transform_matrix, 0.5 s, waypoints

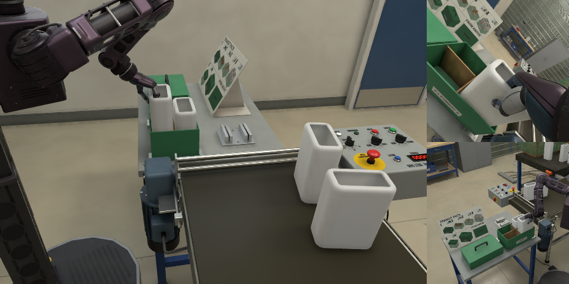R 395 17 122, 4 -6 -100, 95 -30 6, 0, tips 13 38 101, 14 48 104, 3 48 104, -10 46 103, -23 52 91. Base. Camera -29 -946 621, 50 68 -54, 82 -58 3
matrix: 0.301 0.953 0.042 0.395 0.952 -0.298 -0.063 0.017 -0.047 0.059 -0.997 0.122; gripper: 0.000; thumb: 0.013 0.038 0.101; index: 0.014 0.048 0.104; middle: 0.003 0.048 0.104; ring: -0.010 0.046 0.103; little: -0.023 0.052 0.091
base: 0.000 0.000 0.000

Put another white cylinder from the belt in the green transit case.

matrix: 0.304 0.952 0.046 0.395 0.952 -0.301 -0.062 0.017 -0.046 0.063 -0.997 0.068; thumb: 0.014 0.059 0.089; index: 0.017 0.032 0.097; middle: 0.004 0.041 0.100; ring: -0.010 0.044 0.101
base: 0.000 0.000 0.001
